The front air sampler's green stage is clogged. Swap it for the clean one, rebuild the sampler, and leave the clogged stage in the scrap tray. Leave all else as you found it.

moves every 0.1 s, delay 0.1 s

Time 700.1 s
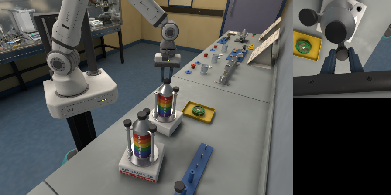C534 R525597428500600500407500537025e451483434

R500499499500565500500
R500499499500565500500
R500499500500555501500
R500499500500532501500
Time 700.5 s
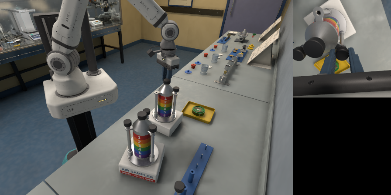C534 R525597428500600500471500596025e451483434

hold
hold
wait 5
R500498500500500500515
R500498500500500500505
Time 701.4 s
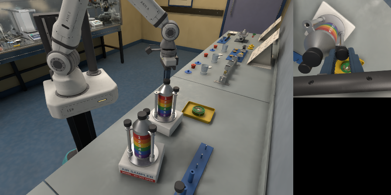C534 R525597428500600500488500599025e451483434

hold
hold
R499499500500492500500
R499495500500472500500
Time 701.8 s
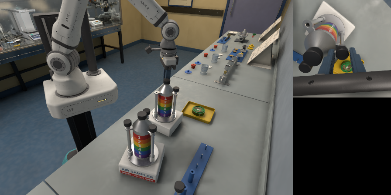C534 R525597428500600500484500599030e450482434

R499492500500454500500
R500491500500445500500
R500494500500444500500
R500497500500443500500
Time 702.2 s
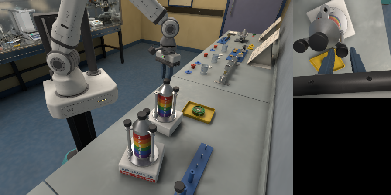C534 R525594428500600500424500566030e449482434

R500499500500443500500
R500499500501444500500
R500500500501444500500
R500500500500444500500
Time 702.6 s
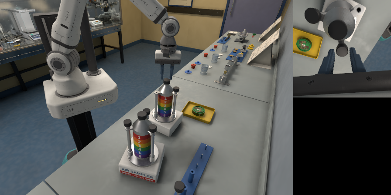C534 R524593428500600500400500493030e449482434

R500500500500444500500
R500500500500444500500
R500501500500444500500
R500503500500444500500
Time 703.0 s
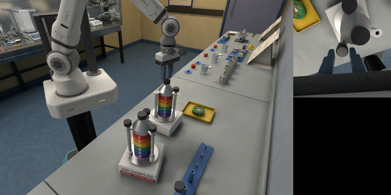C534 R524594428500600500435500424030e449482434

R500506500500443500500
R500509500500443500500
R500508500500452500500
R500505500500472500500
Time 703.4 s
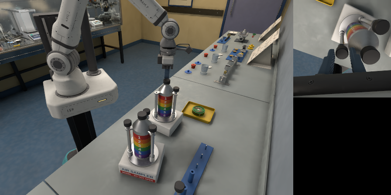C534 R525597428500600500505500400030e450482434

R500501500
hold
hold
R500500500500500500490
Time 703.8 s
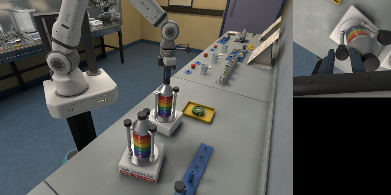C534 R525597428500600500513500401030e450483434

hold
hold
hold
R500500500500502500500
R500500500500518500492
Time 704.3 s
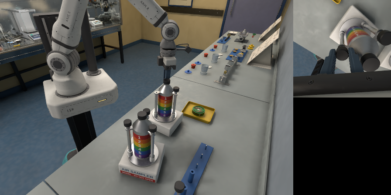C534 R525597428500600500513500401025e451483434

R500500500500539500500
R500500500500553500500
R500500500500556500500
R500500500500556500500
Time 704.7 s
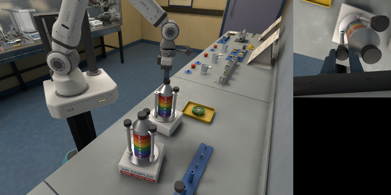C534 R525597428500600500460500408024e451483434

R500500500500556500500
R500500500500557500500
R500500500500557500500
R500500500500556500500
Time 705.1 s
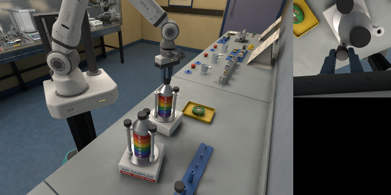C534 R525597428500600500407500463024e450483434

R500500500500556500500
R500500500500557500500
R500500500500557500500
R500500500500557500500
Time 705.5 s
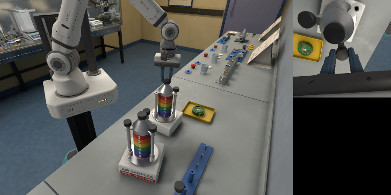C534 R524597428500600500408500540024e450482434

R500500500500557500500
R500500500500557501500
R500500500500555501500
R500500500500539500500
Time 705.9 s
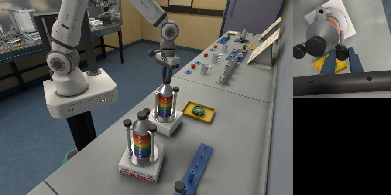C534 R524597428500600500463500593024e451483434

R501500500500518500500
R501500500500505500504
hold
hold
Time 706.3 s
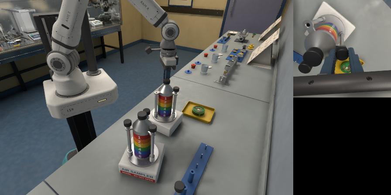C534 R524597428499600500487500599024e451483434

hold
hold
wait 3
R501500500500500500515
R501500500500500500505
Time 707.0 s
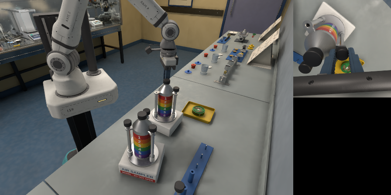C534 R525597428500600500488500599033e451483434

R500496500
R500485498
R500471499500497499500
R499458499500491499500
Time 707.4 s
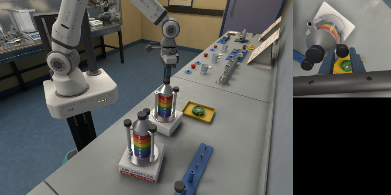C534 R525591428500600500487500599029e448481434

R499452492500482500500
R500452479500472501500
R500461465500466501500
R499476451500464500500
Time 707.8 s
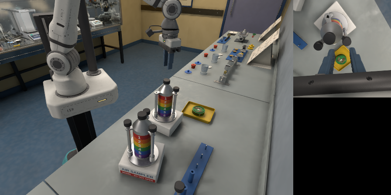C534 R524573421500600500454500589029e440478433

R498491441500465500500
R499500437500467500500
R499505437500469500500
R499507438500471500500
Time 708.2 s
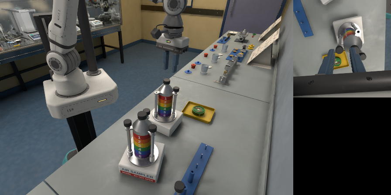C534 R524571396500600501419500558029e442479425

R498509438499472500500
R499510437499472500500
R499511438499472500500
R499511438499472499500
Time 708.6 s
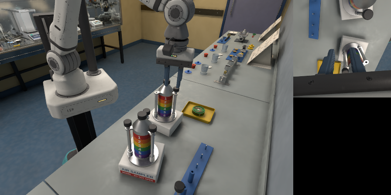C534 R523575371500600500403500523029e447484414

R499511438499471499500
R498511438500471500500
R499512438500471500500
R499512438499471500500
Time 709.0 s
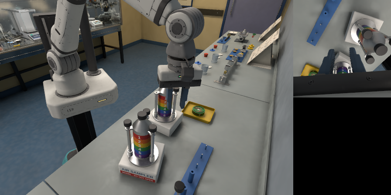C534 R522580346500600501401500483029e453492400

R499512439499470500500
R499513439499470500500
R499519441500469499500
R499528447499467499500
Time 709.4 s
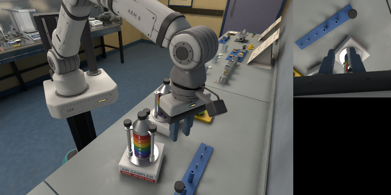C534 R521585321500600501417500444029e458504385

R499537458499467500500
R500541474499470500500
R500538486499476500500
R500528496499485499500
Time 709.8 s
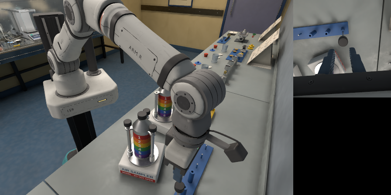C534 R521601309500600500447500415029e461517375

R500517500499493499500
R500508501500497500500
hold
R500500500500500500500
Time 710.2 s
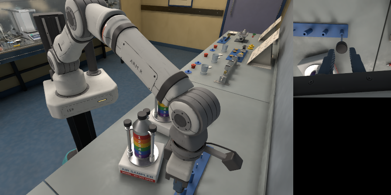C534 R521605308500600500453500412029e462518374

hold
R500500500500500500505
R500505500
R501512501499500501500
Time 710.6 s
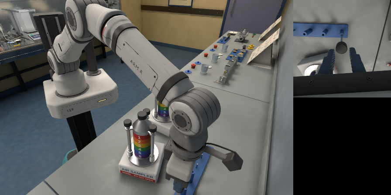C534 R521606308500600500453500412034e462518374

R500516501
R501515501
R500510500
hold
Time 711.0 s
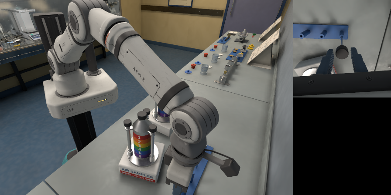C534 R521612309499600499453499412034e463520374

hold
hold
R499499501500500500487
hold
hold
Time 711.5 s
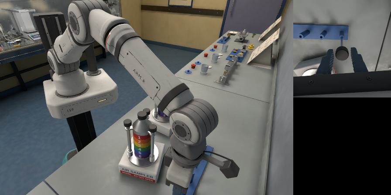C534 R521612309499600499453499412034e463520374

R500500500
hold
hold
R500496500500500499495
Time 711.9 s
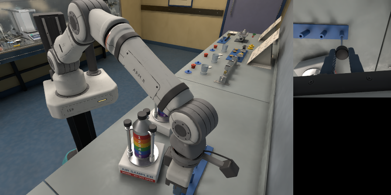C534 R521612309499600499453499412025e463520374

R500486500
R500473500
R500462500
R500455501500495500500
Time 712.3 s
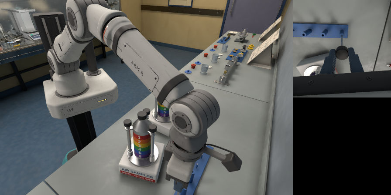C534 R521603309500600499453499412025e462517375

R500450503500483501500
R500446508500470500500
R499443515501460500500
R498443523501457500500
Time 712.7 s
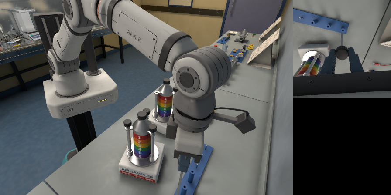C534 R521582312500600499488499401025e459509380

R497446531500457500500
R496451538500458500500
R495454543500457500500
R495459547501457501500
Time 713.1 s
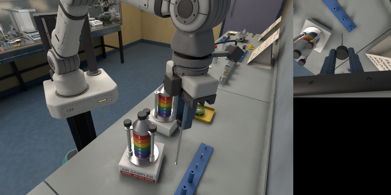C534 R520561326500600499546499411025e453497391

R495465551501456501500
R494472555501455500500
R494478559500455500500
R493485561500456500500
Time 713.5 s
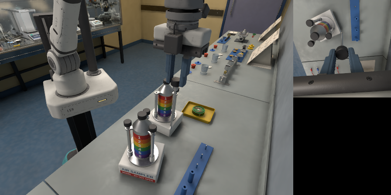C534 R518549348500600499589500455025e445485406

R494492562501457500500
R494496562501458500500
R494498562501458500500
R493499563501459500500
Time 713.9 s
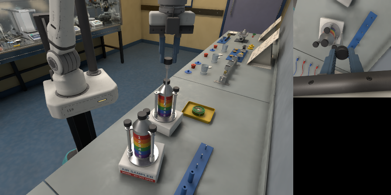C534 R515547373500600499599500513025e436478420

R493500562501460500500
R493501561501462500500
R494502560501464500500
R495505554501466500500
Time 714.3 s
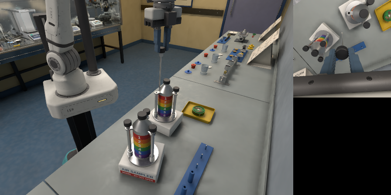C534 R513548398500600500578500563025e427474429

R496509542501466500500
R498512527501470500500
R499513513500479500500
R500511504500489500500
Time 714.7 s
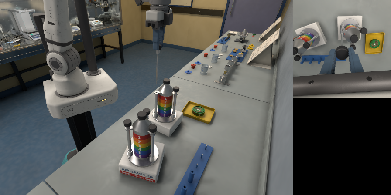C534 R512552410499600500547500588025e424474433

R500506500
hold
hold
hold
R501507500
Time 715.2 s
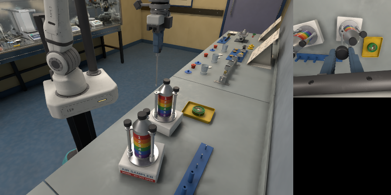C534 R512554411499600500544500590025e424474433

R501515500
R501518500
R500516500
R500514500
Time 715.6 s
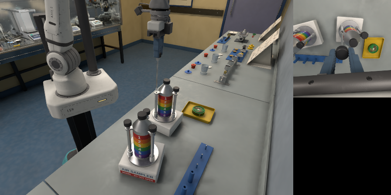C534 R512560411499600500544500590025e426474432

R500514500
R500513500
R500511500
R500506500
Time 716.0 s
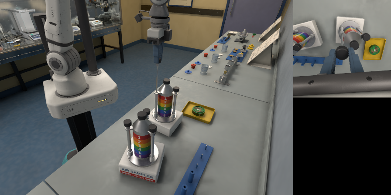C534 R512565410500600500544500590025e428474432

hold
hold
hold
R499512500
R499525500
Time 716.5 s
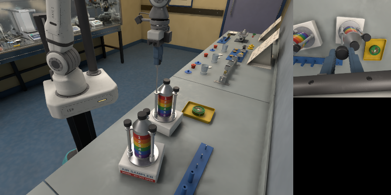C534 R512566410500600500544500590025e429475432

R499536500
R499539500
R499542500
R499541500
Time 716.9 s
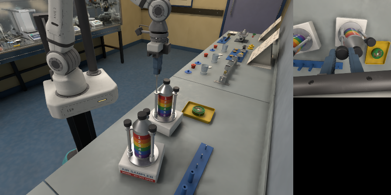C534 R512581411499600500544500590025e435477430

R499535500
R499526500
R499517500
R499512500
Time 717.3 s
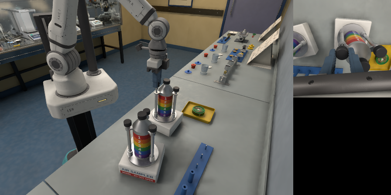C534 R512594411500600500544500590025e441479428

R499507500500504500500
R499502500500511500500
R499502501500531500500
R499502501500550501500
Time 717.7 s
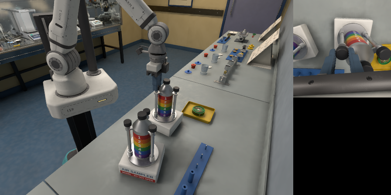C534 R512596410500600500553500585025e442479428

R499502501500562501500
R499502501501564501500
R499502501501565500500
R499502501500565500500
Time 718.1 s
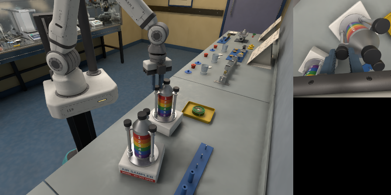C534 R512596410500600500598500518025e442479428

R500502501500565501500
R500502501501564501500
R500502501501564501500
R500502501500565500500
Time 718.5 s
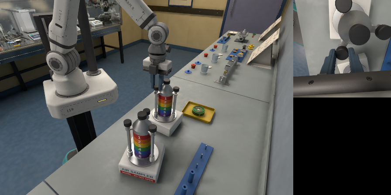C534 R512596410500600500576500435025e442479428

R500502501500565500500
R500502501500565500500
R500502500501565500500
R500502500501565500500
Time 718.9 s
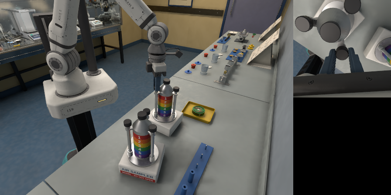C534 R512596410501600499496499400025e442479428

R500502500501565501500
R500502500500564501500
R500502500500564501500
R500502500500565500500
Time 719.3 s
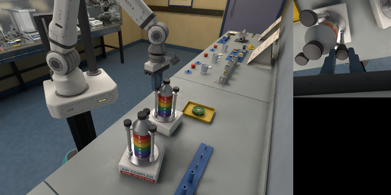C534 R512596411500600500420500440025e442479428

R500502500500565500500
R500502499500565500500
R500502499500565500500
R499502499500565501500
